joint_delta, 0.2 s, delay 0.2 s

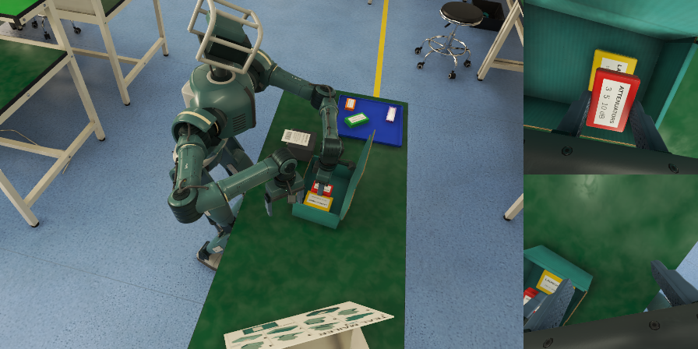R joints 105 65 -90 117 -82 96 -88, 405 -277 211, 9 0 -100, -64 -77 -6, 100. L joints 84 0 -82 71 82 -95 75, 477 -66 113, 0 0 -100, 7 -100 0, 49. Torso joints 332. Base. Camera 623 -989 1215, -26 60 -76, 91 42 3

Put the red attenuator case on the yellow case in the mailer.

L476503488501482520498495 B500500500
